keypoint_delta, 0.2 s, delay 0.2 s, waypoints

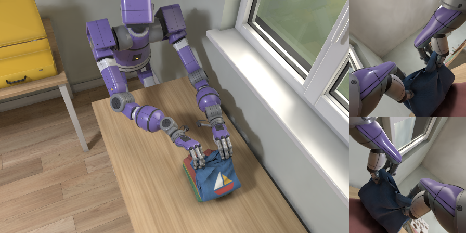R 140 1052 606, 37 55 -75, 45 -81 -37, 6, tips 16 37 124, 21 58 126, 4 57 126, -13 50 122. L 244 1051 649, 26 55 -79, 6 81 59, 5, tips 17 -37 124, 22 -58 126, 4 -56 126, -13 -50 122. Base. Camera 2013, 3 77 63, 100 -3 0

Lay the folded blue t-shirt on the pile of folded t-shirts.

R494511514505493496500501501t499510497i499491497m500496498r500501500 L496510513500497496500504502t499488496i499511496m500505498r501501500 B500500500
